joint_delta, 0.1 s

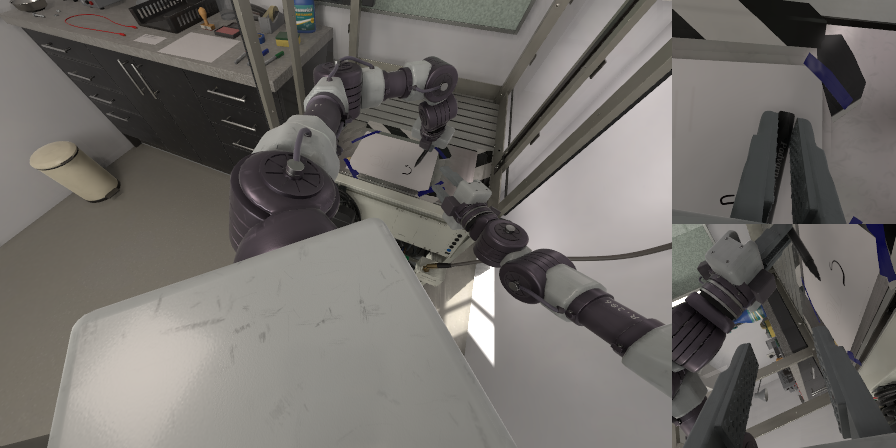R joints 84 -9 -124 80 21 -11 -173, 481 350 126, 17 96 -22, -14 -20 -97, 45. L joints 68 62 -67 77 -67 -31 128, 601 535 38, 41 28 -87, 56 -83 0, 12. Torso joints 655. Camera 80 67 568, 18 48 -86, 93 -36 0

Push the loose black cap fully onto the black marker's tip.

L519501509503468500508488
